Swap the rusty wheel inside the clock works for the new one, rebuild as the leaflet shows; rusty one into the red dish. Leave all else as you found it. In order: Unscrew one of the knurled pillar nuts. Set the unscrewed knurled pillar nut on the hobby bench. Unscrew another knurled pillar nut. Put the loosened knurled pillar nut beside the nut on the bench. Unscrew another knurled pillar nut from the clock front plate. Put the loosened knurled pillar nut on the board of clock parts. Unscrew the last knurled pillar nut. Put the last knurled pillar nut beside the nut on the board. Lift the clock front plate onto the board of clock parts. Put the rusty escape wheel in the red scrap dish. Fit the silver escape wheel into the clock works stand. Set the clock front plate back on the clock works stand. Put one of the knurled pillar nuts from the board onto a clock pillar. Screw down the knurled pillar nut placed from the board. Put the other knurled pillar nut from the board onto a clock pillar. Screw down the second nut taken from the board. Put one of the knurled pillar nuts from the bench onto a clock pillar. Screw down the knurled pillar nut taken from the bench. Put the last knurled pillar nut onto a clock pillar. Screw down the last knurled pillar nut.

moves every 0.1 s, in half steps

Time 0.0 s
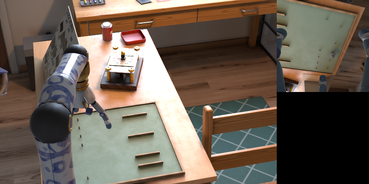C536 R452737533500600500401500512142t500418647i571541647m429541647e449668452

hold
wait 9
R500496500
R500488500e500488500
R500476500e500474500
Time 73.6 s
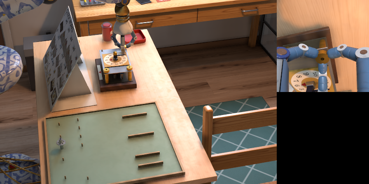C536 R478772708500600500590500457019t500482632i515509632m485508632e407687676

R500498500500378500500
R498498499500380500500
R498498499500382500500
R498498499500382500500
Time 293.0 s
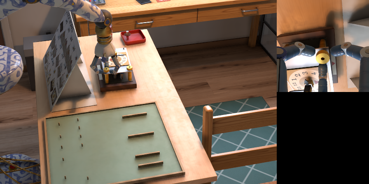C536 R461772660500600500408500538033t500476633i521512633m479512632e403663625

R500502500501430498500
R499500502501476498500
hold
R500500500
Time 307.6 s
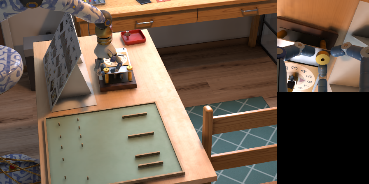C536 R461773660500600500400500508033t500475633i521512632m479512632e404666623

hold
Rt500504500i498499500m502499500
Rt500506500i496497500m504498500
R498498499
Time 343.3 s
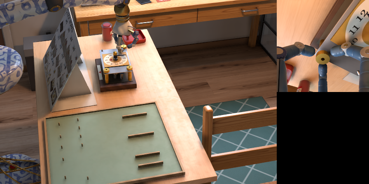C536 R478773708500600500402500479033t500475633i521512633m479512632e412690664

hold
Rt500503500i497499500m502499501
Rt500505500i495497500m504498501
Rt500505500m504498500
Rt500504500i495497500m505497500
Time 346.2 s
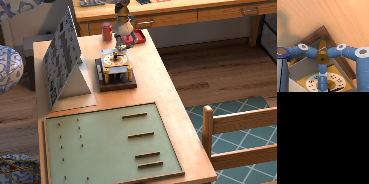C536 R478773708500600500549500413019t500482632i515508632m485508632e406686677

R500498500500620500500
R500498500500620500500
R500498500500618500500
R500500500499620502500
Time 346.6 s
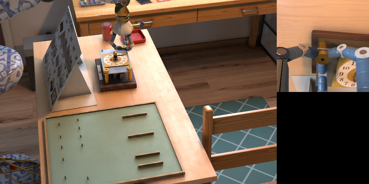C536 R478773708500600501463500407019t500482632i514509632m485508632e405687680

R500500500499612502500
R500498500498570499500
hold
hold
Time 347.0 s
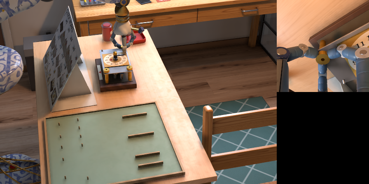C536 R478773708500600500421500439019t500482632i514509632m485508632e404687681

R500500500500500500500
Rt500507495i489495493m511495493
Rt500505497i491496495m509496495
R500498500500498500500t500502499i497498499m503499499
R500498500500488500500t500499500i501500500m499500500
R500498500500448500500t500498500m499500500
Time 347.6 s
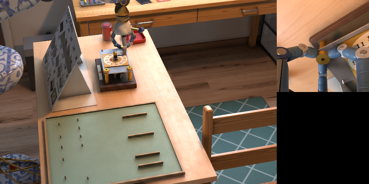C536 R478773708500600500423500437020t500481632i515509633m484509633e404687681

R500500500500404500500t500498500i501501499m499501499
R501498498500384500500t500497500i502501499m499502499
R501496498500382500500t500495500i505502499m496504499
R500498500500380500500t500496500i505502500m496503500
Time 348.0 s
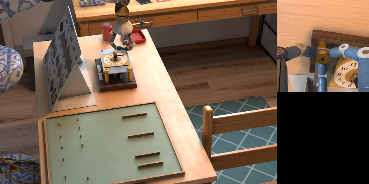C536 R478772708500600500491500400026t500478632i518511632m482510632e405686679

R500498500500380500500t500498501
R500498500500380500500i502500501
R498498499500382500500
R498500499499382502500
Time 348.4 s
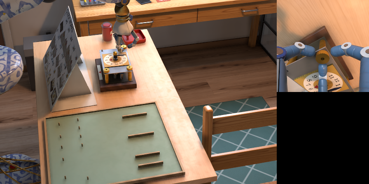C536 R478772708500600500572500431033t500476633i521512633m479512632e407686676

R500500500499382502500
R500500500500380500500
R500498500500380500500
R500498500500380500500
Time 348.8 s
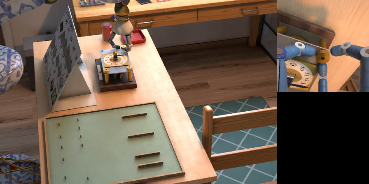C536 R478772708500600500599500513033t500476633i522512633m479512632e408686673

R500500500500380500500
R500500500500382500500
R499500502500382500500
R500500500499380502500
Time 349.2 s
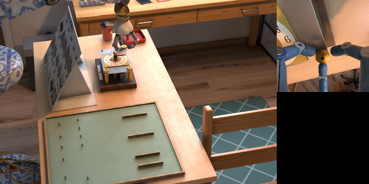C536 R478772708501600500552500585033t500476633i522512633m479512632e409686670

R500500500499380502500
R500500500500382500500
R498500499500382500500
R498498499500382500500
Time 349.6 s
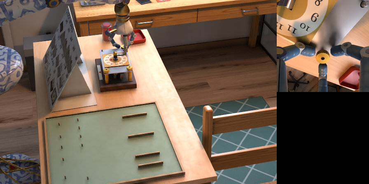C536 R478772708500600500466500594033t500476633i522512633m479512632e410688668

R500500500500380500500
R500500500500380500500
R500502500500380500500
R498502499500382500500
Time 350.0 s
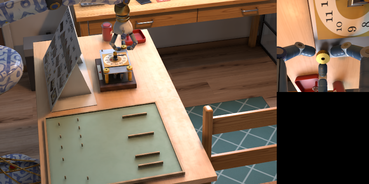C536 R478773708500600500405500532033t500476633i522512633m479512632e412689665

R499502502500390500500
R500502500500430500500
hold
hold
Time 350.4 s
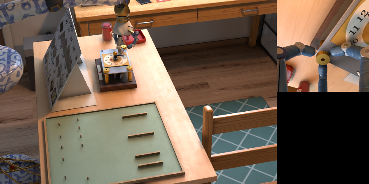C536 R478773708500600500402500479033t500476633i522512633m479512632e412690664

hold
R500496500t500506500i495498500m504498501
hold
Ri495498500
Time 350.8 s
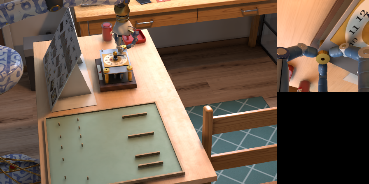C536 R478773708500600500402500479025t500481633i518510633m482511633e412690664

Rt500504500i495497500m505497500
Rt500498500i496497500m505497500
R499498502500508500500i500499500m502499500
R500500500500550500500t500502498i496497497m504498497
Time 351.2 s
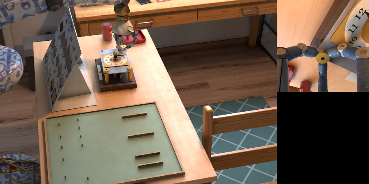C536 R477773708500600500401500486022t500480633i517509634m484509634e412690664

R500500500500594500500t500507496i491495493m508495493e499498502
R501500498500616500500t500510495i487494491m511493491
R501500498500620500500
R500498500500620500500t500507496
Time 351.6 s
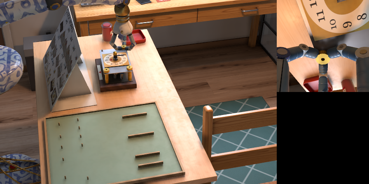C536 R478773708500600500425500566019t500483632i515508632m485509632e412689666

R500498500500618500500i489494493
R500498500500620500500
R500498500500620500500
R500498500500618500500
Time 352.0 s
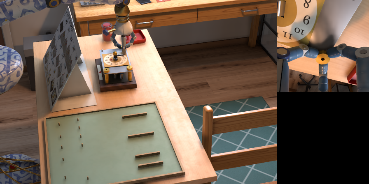C536 R478773708500600500505500600019t500482632i515508632m486509632e410688668

R500498500500618500500
R500498500500618500500
R500498500500620500500
R500498500500620500500
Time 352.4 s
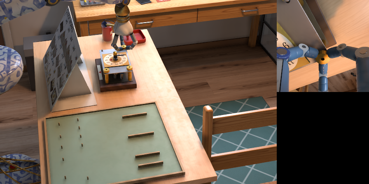C536 R478773708500600500581500559019t500482632i515508632m485509632e409687671

R499498502500618500500
R499498502500620500500
R499498502500620500500
R500498500500618500500
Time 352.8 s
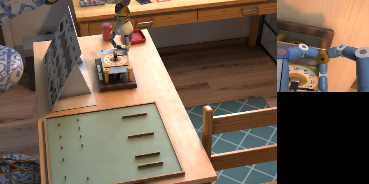C536 R478773708500600500596500473019t500482632i515508632m485509632e408687674

R500498500500618500500
R500498500498620499500
R499498502498620499500t500508495m510495494
R499498502500620500500
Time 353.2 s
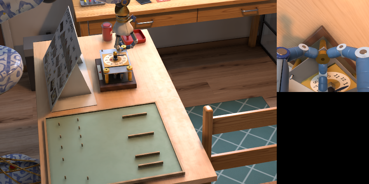C536 R478773708500600500539500408019t500483632i515508632m485509632e406687677

R500498500500618500500
R500498500498618499500
R500498500498620499500
R500498500500620500500
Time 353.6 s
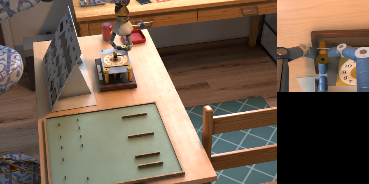C536 R477773708500600500452500412019t500483632i515508632m485510632e405687680

R500498500500612500500
R500498500500568500500
R500498500500526500500
hold
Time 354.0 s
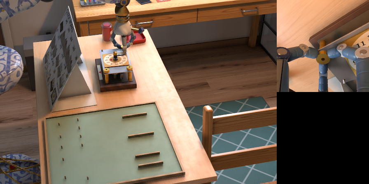C536 R478773708500600500420500440019t500483632i515508632m486510632e404688682

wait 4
R501496498
hold
hold
R501496498500498500500t500504498i494497497m506497497
R501496498500488500500t500500499i499500500m501500500
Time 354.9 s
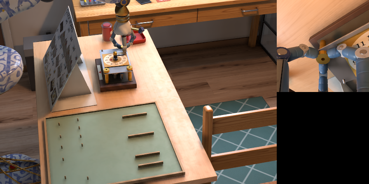C536 R478773708500600500421500439019t500483632i515508632m485510633e404688681

R501496498500448500500t500499500i501500500m499500500
R500496500500406500500t500498499i502500499m499501499
R500496500500384500500t500498500i502500499m499501499
R500498500500380500500t500497500i502501499m499501499
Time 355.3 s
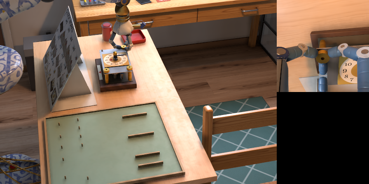C536 R478772708500600500469500405023t500481632i517509632m483511633e405687680

R498498499500380500500t500495501i504503500m496502500
R498498499500380500500m496502500
R499498502500382500500m497501500
R500500500500380500500
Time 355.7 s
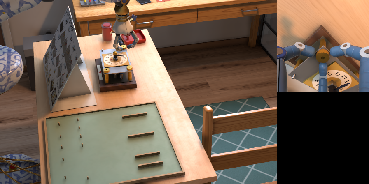C536 R478772708500600500554499416032t500476632i520512633m479512633e406686677

R500500500502380501500
R500500500502382501500
R500500500500380500500
R500500500500380500500
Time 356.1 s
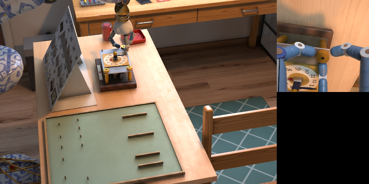C536 R478772708500600500600500490033t500476633i521512633m479512633e408686674

R500500500500382500500
R501500498500380500500
R501498498500382500500
R500498500500382500500
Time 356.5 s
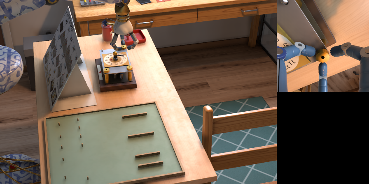C536 R478772708500600500577500564033t500476633i521512633m479512633e409687671

R498500499500382500500
R498500499500380500500
R500500500500380500500
R500500500500380500500
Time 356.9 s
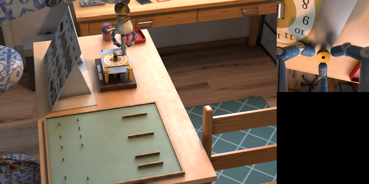C536 R478772708500600500488500599033t500476633i521512633m479512633e410687669

R499500502500380500500e507508482
R498500499500380500500
R500500500500382500500
R500502500500382500500
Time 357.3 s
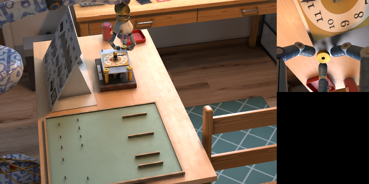C536 R478772708499600500415499552033t500476633i521512633m479512633e412689666

R500502500501382498500
R500502500501388498500
R500500500500432500500
R500500500500476500500
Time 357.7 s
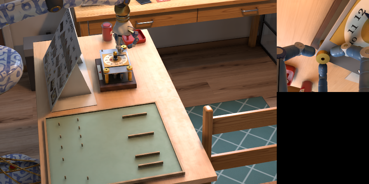C536 R478773708500600500402500481033t500476633i521512633m479512633e412690664

hold
R500500500
Rt500504500i498498500m502499500
Rt500506500i496497500m504497500
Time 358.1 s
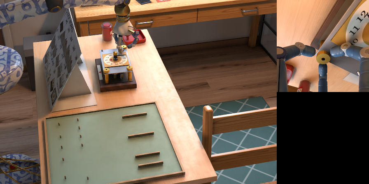C536 R478773708500600500402500479030t500477633i520512633m480512633e413690664

hold
Rt500504500i496498500m504497500
Rt500503500i496498500m504498500
Rt500503500i499500500m501500500
Rt500500499i497499498m503499498
Rt500503497i493496495m507496495
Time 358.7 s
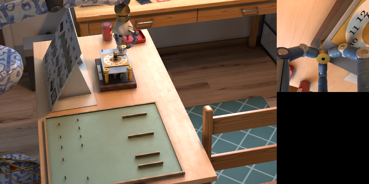C536 R478773708500600500402500479022t500483633i517510633m483510633e412690664

Rt500506495i489493492m512493492
Rt500507495i488493492m512493492
R500498500500508500500m511494493
R500498500500550500500t500506496i490494493
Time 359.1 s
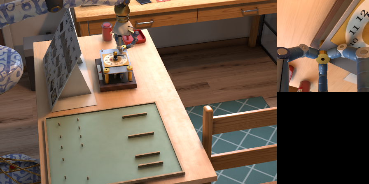C536 R478773708500600500402500481019t500483631i515509632m485509632e412690664

R500498500500594500500
R500498500500614500500
R500498500500618500500m509493493
R500498500500620500500
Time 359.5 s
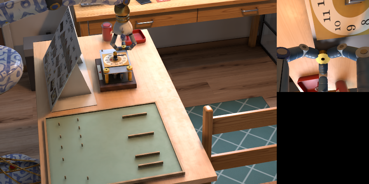C536 R478773708500600501417500556019t500483631i516508632m485509632e411689666

R500498500500620500500
R501498498499620502500
R501498498499618502500
R501498498500620500500
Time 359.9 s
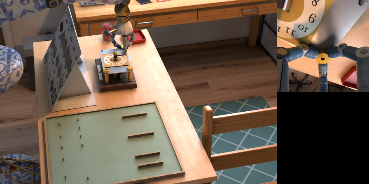C536 R478773708500600500492500600019t500483631i516508632m485509631e410688669

R500498500500620500500
R500498500500620500500
R501498498500616500500
R500498500500596500500m508493494
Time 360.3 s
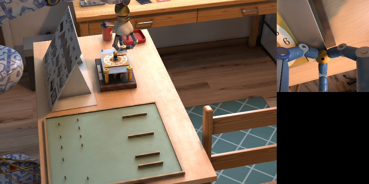C536 R478773708500600500573500569019t500482631i516508632m485509631e409687672

R500498500500572500500
R500498500500562500500
R500498500500560500500
R500498500500560500500
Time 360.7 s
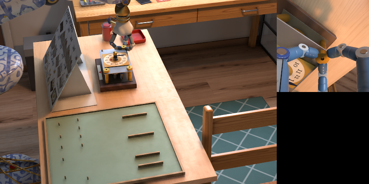C536 R478773708500600500597500525019t500482632i515508631m485508631e408687673

R500498500500558500500
R500498500500560500500
R499496502500560500500
R499496502500558500500
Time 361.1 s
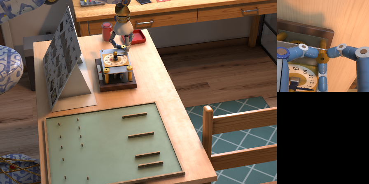C536 R478773708500600500598500480019t500482632i515508631m485508632e408687675

R500498500500558500500
R500498500498560499500
R499498502498560499500
R499498502500560500500m508492494
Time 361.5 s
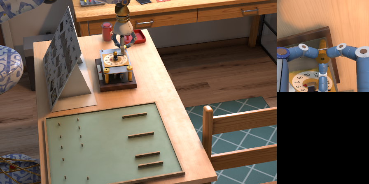C536 R478773707500600499580500439019t500482631i516507631m485509632e407687676

R500498500500556500500
R500498500500542500500
R500500500500500500500i489498494m507491494
hold
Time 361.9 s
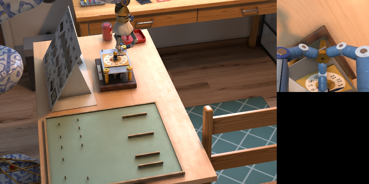C536 R478773707500600500563500422019t500482631i516506631m485508631e406687677

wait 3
Rm508494494
Rt500503498i495499497m504497497
Rt500499500i499500500m501500500
Ri501500500m499500500
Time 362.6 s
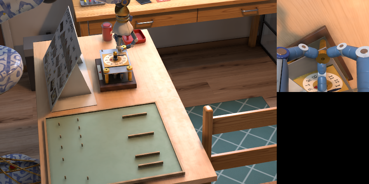C536 R478773707500600500565500424020t500482631i517507632m484507632e407687677

Rt500498500i501501500m498501500
Rt500498500i501501500
Rt500497500i502502500m497501500
Rt500495500i504504500m496503500
Rm496504500
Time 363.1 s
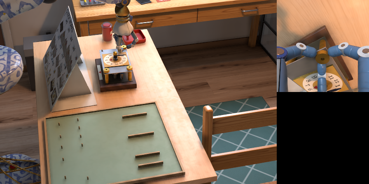C536 R478773708500600500565500424027t500478632i519509632m481509632e407687677

Rt500498501m498503501
Rt500499501i501502501m499502501
R498484499
R498462499
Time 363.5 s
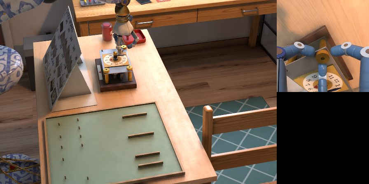C536 R478772707499600500565500424034t500475633i522512633m479512633e406686677

R490444512500486500500
R476432535500466500500
R462432554500452500500
R451438564500448500500
